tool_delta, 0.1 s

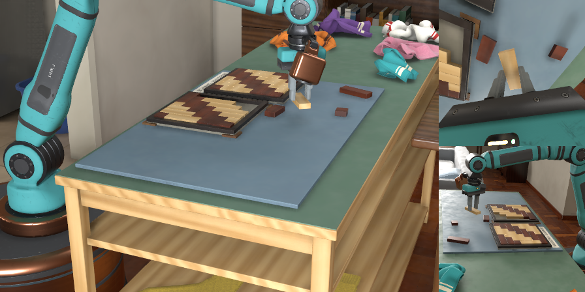R 197 541 1659, 0 100 0, 98 0 18, 29. Camera 612, 0 38 93, 100 1 0

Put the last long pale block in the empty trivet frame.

R539454500500500475471
